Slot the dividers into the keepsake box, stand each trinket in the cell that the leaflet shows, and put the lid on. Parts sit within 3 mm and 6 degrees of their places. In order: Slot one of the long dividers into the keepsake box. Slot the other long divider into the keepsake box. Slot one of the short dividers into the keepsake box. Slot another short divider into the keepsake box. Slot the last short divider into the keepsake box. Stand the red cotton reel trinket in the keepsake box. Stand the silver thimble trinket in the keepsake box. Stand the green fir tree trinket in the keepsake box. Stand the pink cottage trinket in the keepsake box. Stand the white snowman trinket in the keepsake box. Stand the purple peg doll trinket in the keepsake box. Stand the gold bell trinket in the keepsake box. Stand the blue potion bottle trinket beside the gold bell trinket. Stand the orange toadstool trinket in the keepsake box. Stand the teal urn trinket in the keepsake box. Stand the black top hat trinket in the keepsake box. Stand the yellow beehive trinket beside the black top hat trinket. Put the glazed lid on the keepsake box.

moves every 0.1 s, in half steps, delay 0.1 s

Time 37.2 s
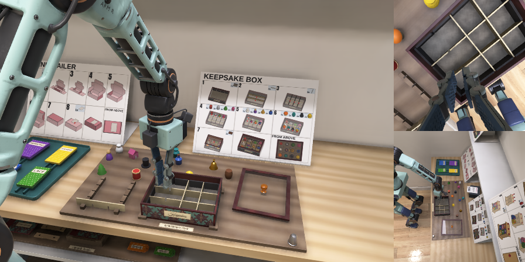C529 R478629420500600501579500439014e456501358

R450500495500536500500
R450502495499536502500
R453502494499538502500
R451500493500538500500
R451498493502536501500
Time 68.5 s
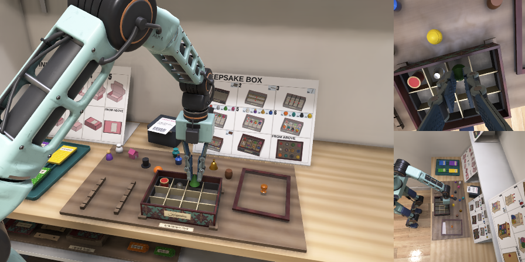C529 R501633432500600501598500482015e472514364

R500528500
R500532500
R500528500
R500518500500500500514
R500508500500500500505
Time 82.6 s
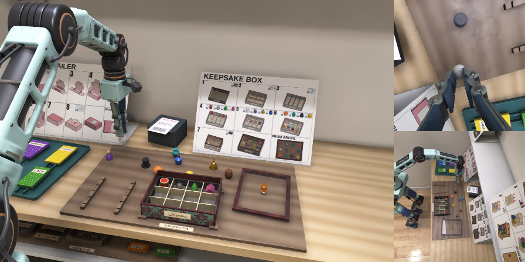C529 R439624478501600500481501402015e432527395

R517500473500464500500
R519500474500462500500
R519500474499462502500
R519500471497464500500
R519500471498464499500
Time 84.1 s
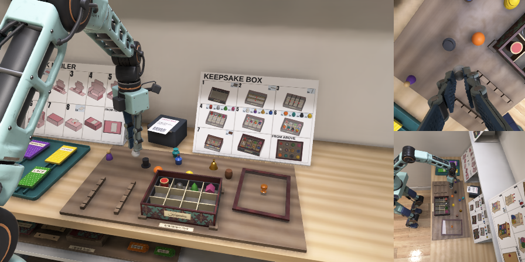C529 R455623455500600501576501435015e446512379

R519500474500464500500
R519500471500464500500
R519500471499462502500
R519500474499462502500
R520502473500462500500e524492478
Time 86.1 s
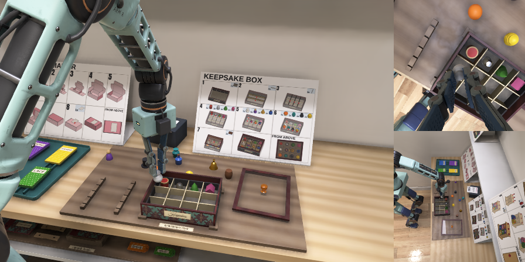C529 R475625426499600500576500565015e462503356

R505538494498484499500
R501538498500494500500
R500524500
hold
hold
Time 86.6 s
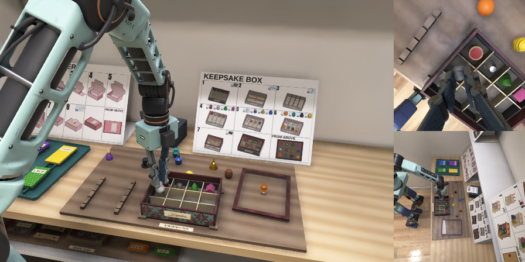C529 R476633425499600500569501573015e466506358

hold
R500514500
R500528500
R500532497
R500524497500500500515
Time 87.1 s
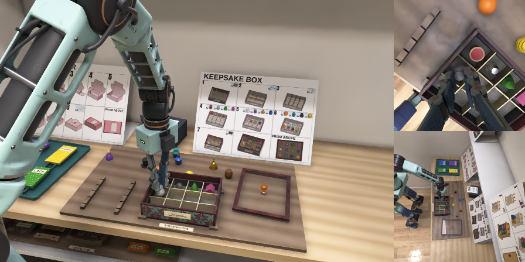C529 R476636425499600500569501573015e467507359

R500514497500500500506
hold
hold
hold
hold
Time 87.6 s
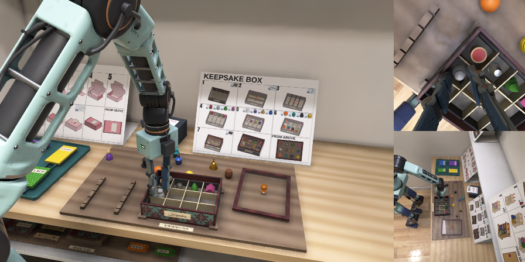C529 R476639425499600500569501573028e468509361

hold
hold
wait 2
R500486500
R499468502
R492448509500508500500
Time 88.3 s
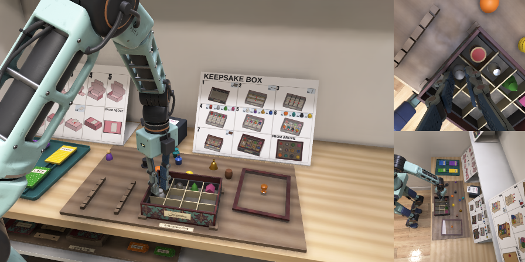C529 R476637425499600500569501573022e467508360

R481440520500520500505
R460460542498528499500e476494514
R443486559498532499500
R435502568500536500497
R434502570500536500500
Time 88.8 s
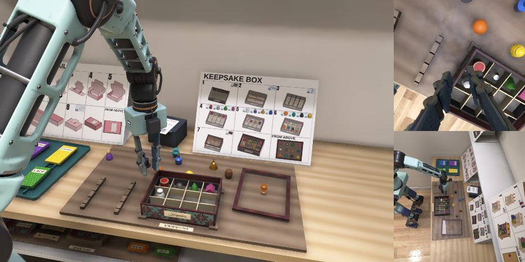C529 R466627435500600500583500556027e461506362

R436500567500536500500
R435502568502536501500
R434502567502534501500
R434502567501534498500
R435502568501536498500
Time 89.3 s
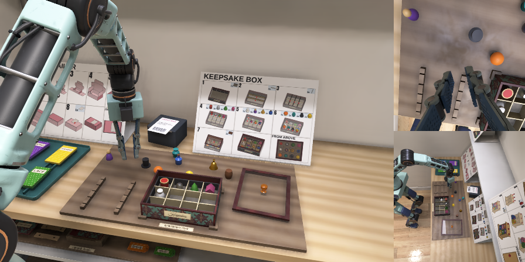C529 R449628453499600500597501525024e453512376

R437502570502536501500
R438500568502534501500
R436500567501534498500
R440512559501532498500
R448528550502528501500
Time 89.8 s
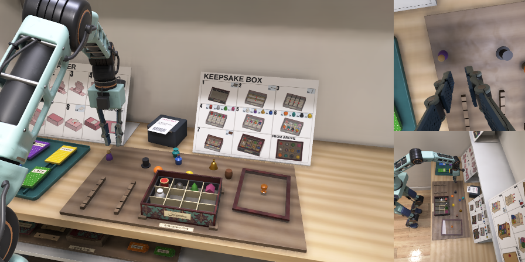C529 R432628471500600500600500492024e442522390

R472536531502518501500
R490536512
R502524501
hold
hold
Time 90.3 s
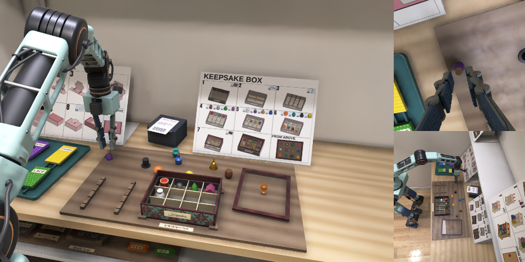C529 R426636477500600500598500481024e436530397

R500498500
R500502500
R500510500500498500500
R497518500
R497522500
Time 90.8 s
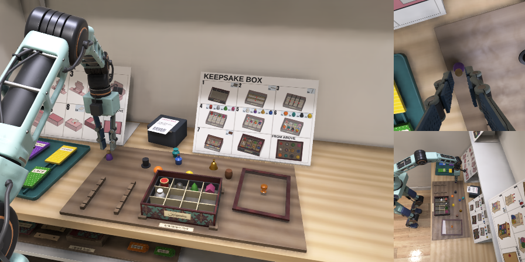C529 R426637477500600500598501482024e437530397

R499520502
R500514500
hold
hold
R500498500500500500485
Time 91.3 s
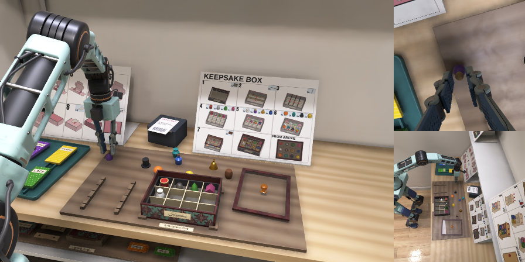C529 R426641477500600500598500482024e437532398

hold
hold
hold
hold
hold
R500484500
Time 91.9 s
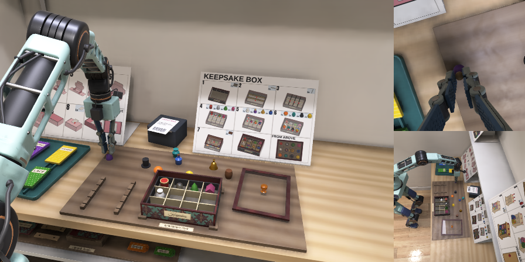C529 R426640477500600500598500482014e437532398

R500462500
R503434497500502500500
R511418491500504500500e509460474
R537436468500508500500e525450461
R567466441500510500500
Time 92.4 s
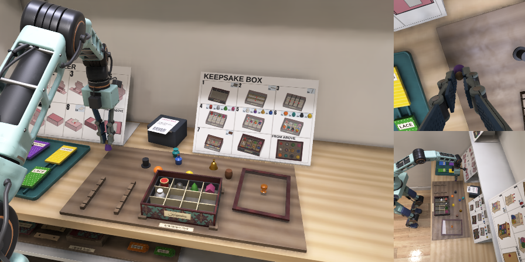C529 R427628476500600501598501481014e437526394

R580490429499510502500
R583496426497508500500
R583500429498508499500
R584500427498510499500
R584500427497510500500
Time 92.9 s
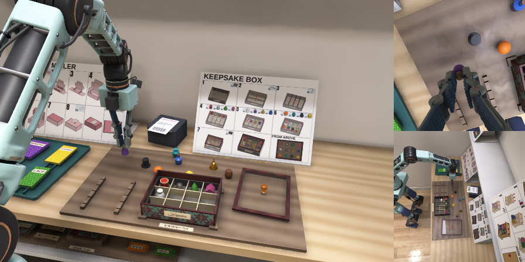C529 R447624458500600501596500473014e446512380

R583500429499510502500
R584500427500510500500
R584500424498510499500
R583500426498510499500
R584504427498508499500
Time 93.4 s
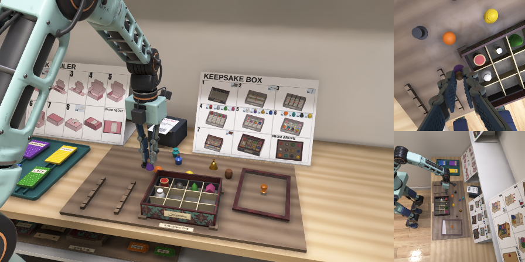C529 R470624438500600501593501464014e453504366

R578514432500508500500
R563530446499508502500
R536540470
R512544489498502499500e521516510
R500526500
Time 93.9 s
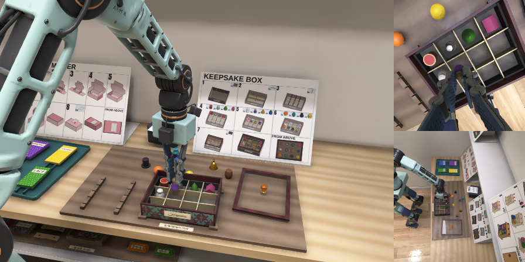C529 R488629423499600501590501457014e460504360

R499508502
hold
hold
R500514500
R502526501
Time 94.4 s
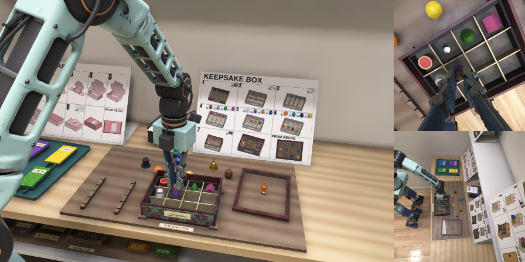C529 R488633423500600501590500457014e461505361

R502530501500498500500
R502526501500498500514
R500516500500500500505
hold
hold
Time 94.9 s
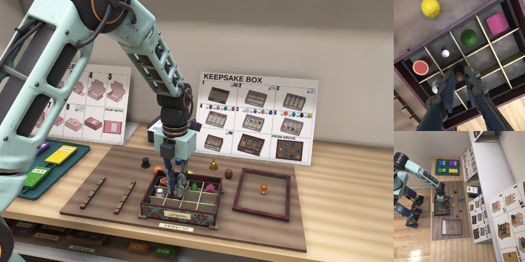C529 R488639423500600500591500458019e463508364

hold
hold
R500484500
R503464503
R511446517
R523442538500500500503
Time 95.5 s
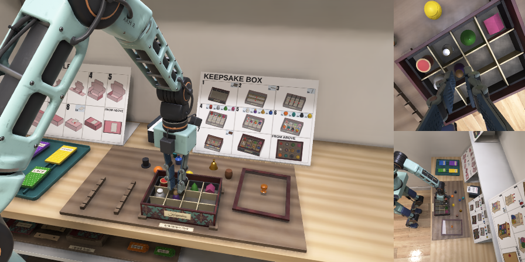C529 R488634423500600500591500458019e462507363

R541462563500500500503
R554488585500500500503
R564502592500500500503
R565504594500500500503
R564502592501500498503
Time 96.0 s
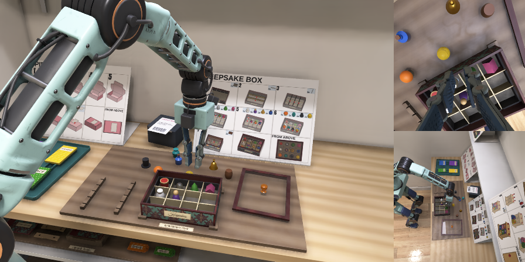C529 R502627443499600500591501457019e467515371

R561504593501500498503
R554512585501500498495
R549524572
R531536547
R513544522
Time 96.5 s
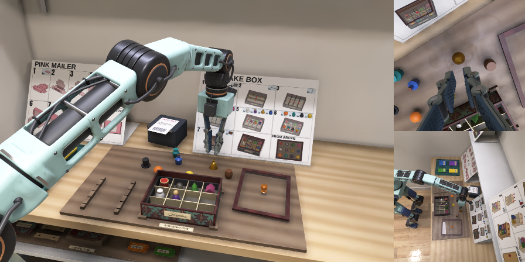C529 R516630465499600500590501457017e474543388

R505530507
hold
hold
R500500500
hold
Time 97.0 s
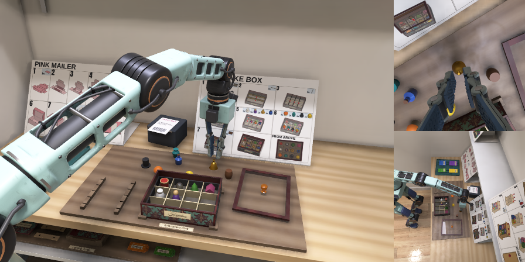C529 R517636466500600500590500457017e475549391

R499508502
R497516500
R497524500500502500500
R498524499
R498516499
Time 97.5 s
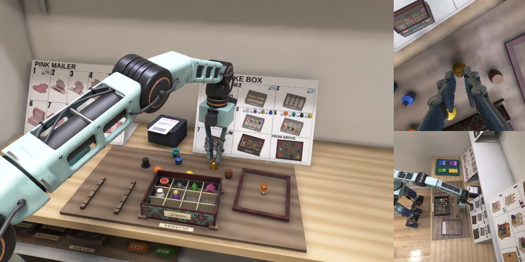C529 R517639466500600500590500457017e475550391

hold
hold
R500500500500500500483
hold
hold
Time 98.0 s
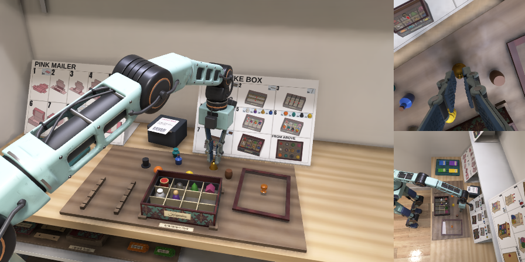C529 R517641466500600500590500457011e475550391

hold
hold
hold
R500486500
R500466500
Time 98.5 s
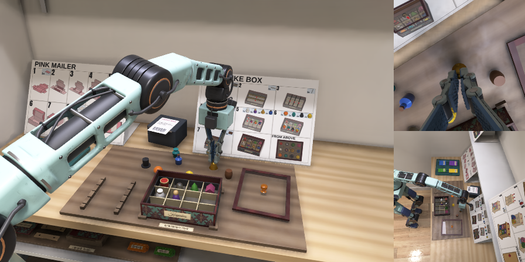C529 R517641466500600500590500457006e475550391

R500440500
R497426495
R486436467
R476458435
R468478416e494394430
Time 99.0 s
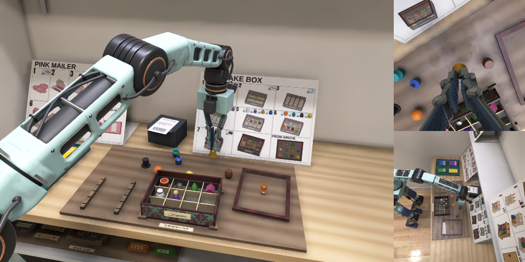C529 R515626461500600501590500457006e473540387

R466492409
R465500405
R464500402
R463500404
R463504407
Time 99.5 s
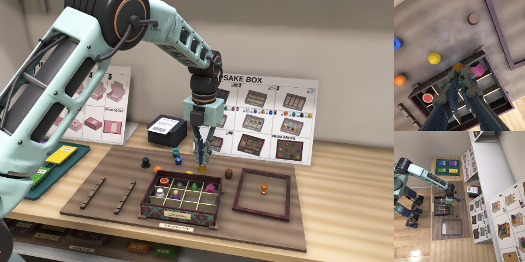C529 R506624437501600501590500457006e469515368

R469520419
R477534437499498502500
R488540464
R495538488
R500524500
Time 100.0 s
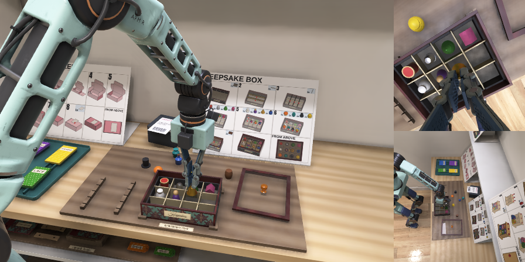C529 R499631420500600501590501457006e465506359

hold
hold
hold
R500514500
R500526500
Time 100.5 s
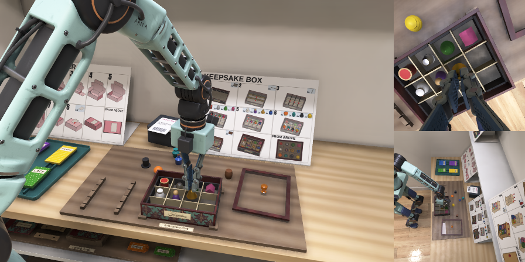C529 R499633420500600501590500457006e466507360

R500530500
R499524502500500500515
R499514502500500500506
hold
hold
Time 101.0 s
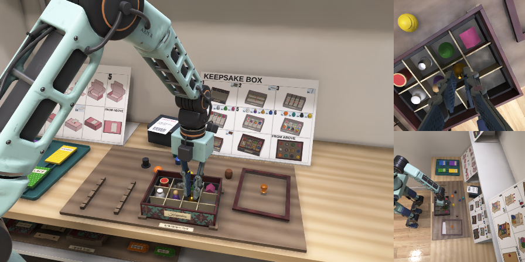C529 R499639421500600501590500457013e468510363

hold
hold
R500484500
R497464503
R493446520
R488444545500500500508
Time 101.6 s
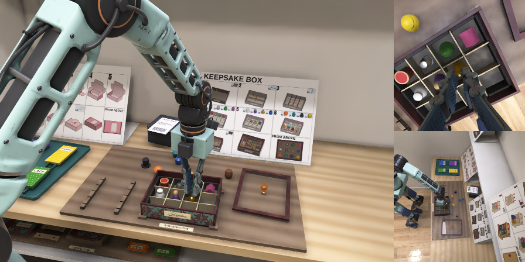C529 R499635421500600501590500457012e467508361

R483464577
R476488597
R475502607
R474502612
R474502609
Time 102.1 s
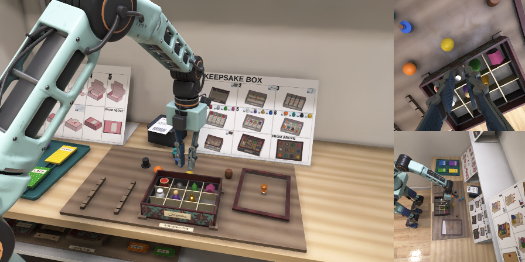C529 R494627442500600500590500457020e464514371

R473504608
R474514603
R478526589
R486536554
R496540520
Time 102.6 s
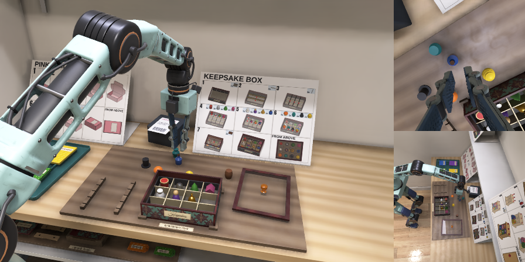C529 R487630469500600500590500457020e462532390

R500528503
hold
hold
hold
R503508500
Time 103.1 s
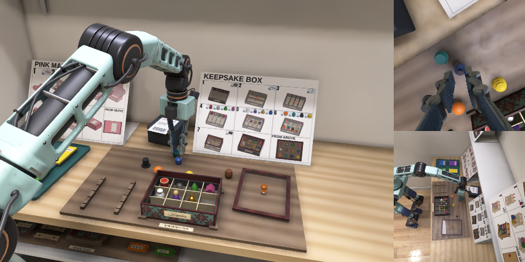C529 R486636472500600501590500457020e462536392

R503516500
R503522500
R501520498
R500514500
hold
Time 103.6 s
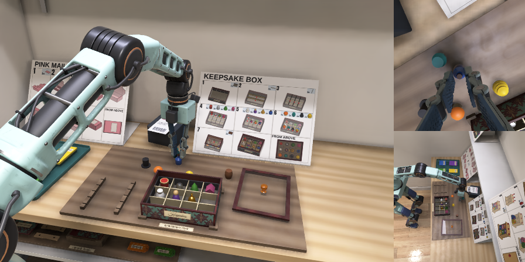C529 R487640472500600501590500457020e462538393

hold
R500498500500500500487
hold
hold
hold
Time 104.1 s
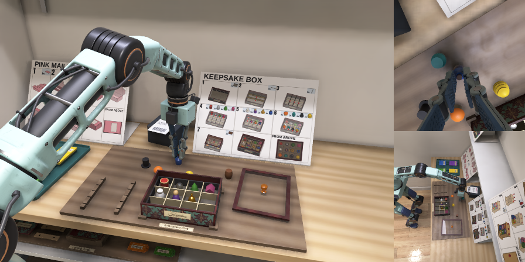C529 R487640472500600501590500457010e462538393

hold
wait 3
R500482500
R500460500
R501432496e501470483
R506420484e503460474
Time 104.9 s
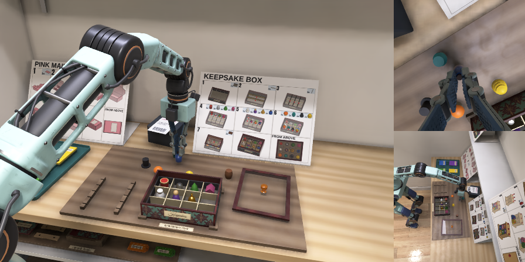C529 R487636472500600501590500457010e462536392

R523436451
R537468419
R544490401
R545498397
R545500397
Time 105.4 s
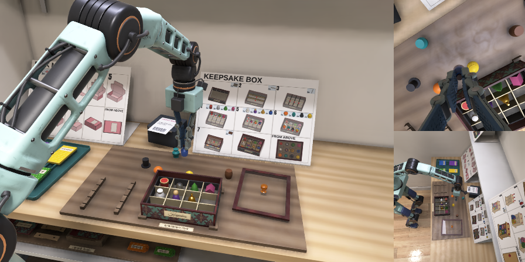C529 R494623456500600501590500457010e465521379

R546500398
R548500399
R547504401
R542516410
R533530426
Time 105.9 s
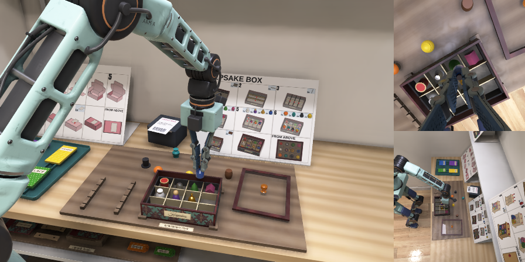C529 R506624429500600501590501457010e468509362

R520540457
R507542485
R500528500
hold
hold
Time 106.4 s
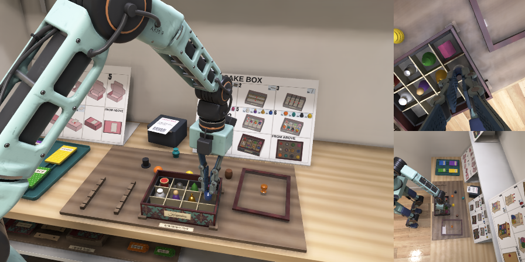C529 R511633419500600501590501457010e471510359

hold
R500514500
R500526500
R500530500
R500524500500500500505
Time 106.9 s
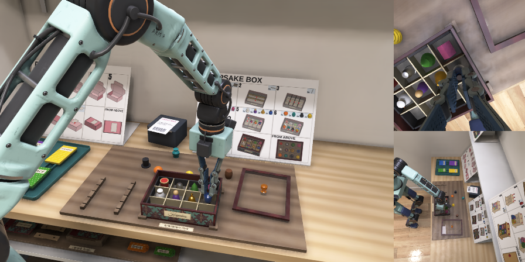C529 R511635419500600501590501457010e472511361

R498514499
hold
hold
R500500500
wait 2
R500486500
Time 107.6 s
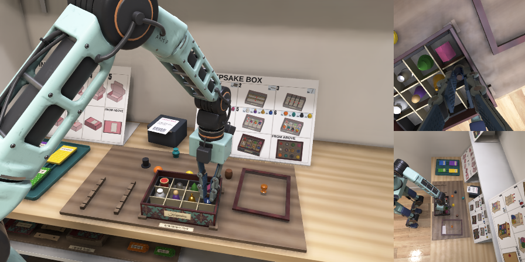C529 R511639419500600501590501457015e473513362

R499470502
R492450509500506500500
R479442522500514500523
R458458543500520500500
R439486561500524500500
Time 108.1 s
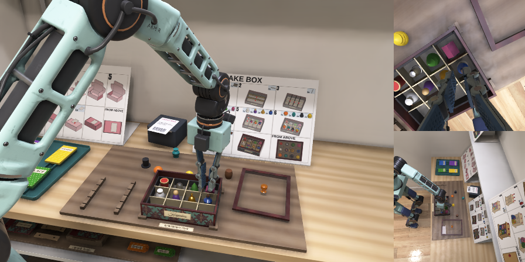C529 R509629421500600501588501453018e469509360

R429500569500526500500e474508538
R428500570500526500500e475510539
R428500570500526500500e471512541
R427502569500526500500
R427502569500528500500
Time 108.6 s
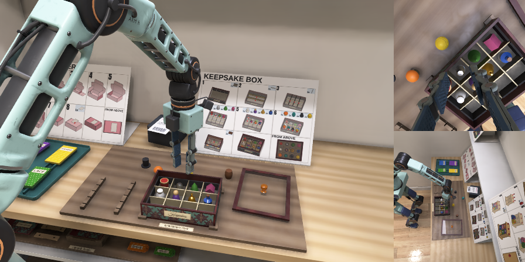C529 R491627438500600501575500433038e461510370

R431502567500526500500
R441520558502522501500
R458540543502518501500
R478546523
R492538509501504498500
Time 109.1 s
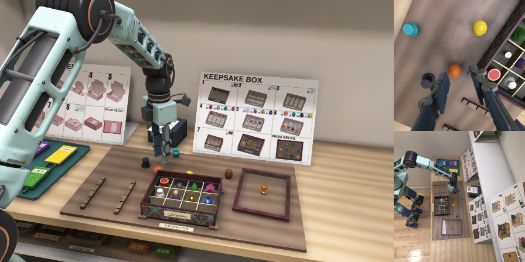C529 R474632454500600500558500418038e453517382

R500522500
hold
R500500500
hold
hold
hold
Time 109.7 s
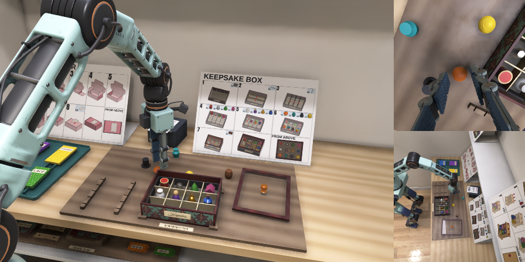C529 R473637455501600500556500417038e453519384

R500510500
R499520502500498500500
R499524502
R499522502
hold
R500504500
